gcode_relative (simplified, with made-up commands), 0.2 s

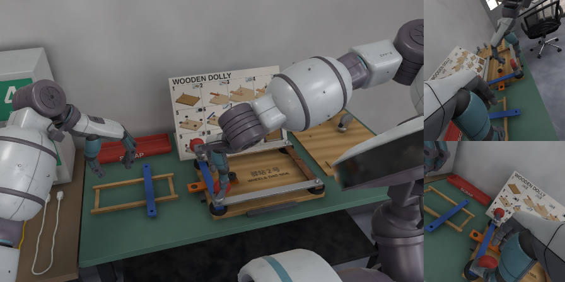R 613 157 155, 0 0 -100, 100 0 0, 52, tips 22 21 153, 29 94 154, 6 94 154. L 657 432 212, 0 0 -100, -34 94 0, 50, tips 21 -23 153, 30 -93 155, 6 -93 154. Base. Camera -89 341 771, 80 -19 -57, -25 -97 -3

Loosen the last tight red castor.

T1 G91 G1 X0.0 Y-0.7 Z-13.5 A0.0 B0.0 C0.0 S41.2
T1 M100 (thumb) 0.0 4.1 -0.5
T1 M100 (index) 0.0 -3.5 0.0
T1 M100 (middle) 0.0 -2.0 0.0
T2 G91 G1 X0.0 Y0.0 Z0.0 A0.0 B0.0 C0.0 S49.9
